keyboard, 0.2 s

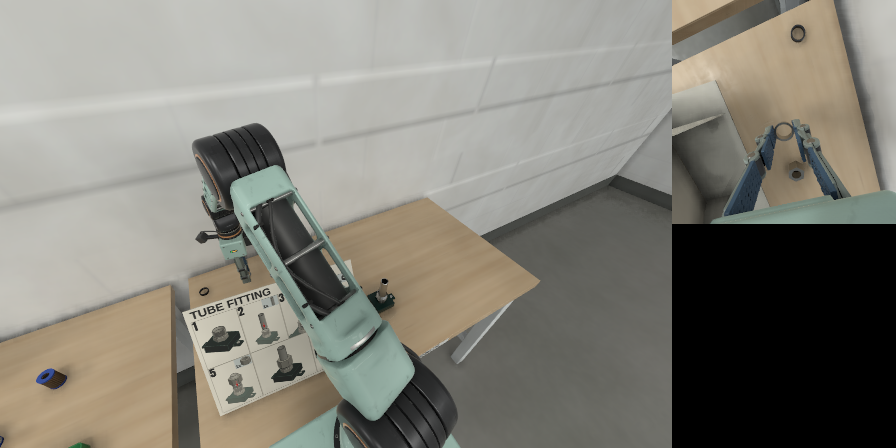R -297 656 508, -1 100 0, -35 0 94, 31. Base. Camera 789, 0 66 75, 100 0 0

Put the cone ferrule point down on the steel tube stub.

> d38 r11 w14 e1 x4
